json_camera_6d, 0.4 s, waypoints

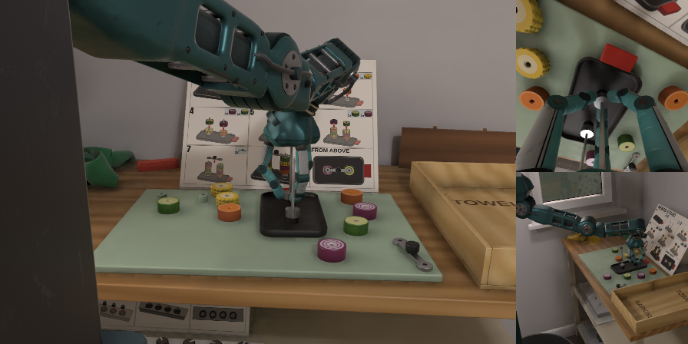R 60 36 886, 0 96 28, 99 5 -16, 19, tips 0 -18 152, 16 9 152, -15 9 153. Camera 331, 0 -96 -28
{"arm": {"position": [0.060, 0.036, 0.886], "rotation": [0.167, -0.278, 0.946, 0.986, 0.050, -0.159], "gripper": 0.019, "thumb": [0.000, -0.018, 0.152], "index": [0.016, 0.009, 0.152], "middle": [-0.015, 0.009, 0.153]}}

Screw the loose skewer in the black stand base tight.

{"arm": {"position": [0.059, 0.035, 0.886], "rotation": [0.438, -0.250, 0.863, 0.899, 0.126, -0.420], "gripper": 0.004, "thumb": [0.000, -0.002, 0.144], "index": [-0.006, -0.004, 0.139], "middle": [0.006, -0.004, 0.139]}}
